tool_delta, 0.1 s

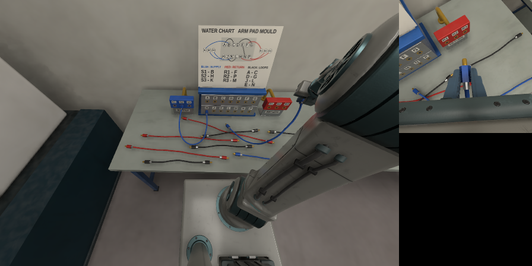R 451 395 451, 29 82 50, 87 -1 -49, 17. Base. Head 0 55. Camera 1538, 0 82 57, 100 0 0

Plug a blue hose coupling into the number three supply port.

R483452488508500491483 E500500
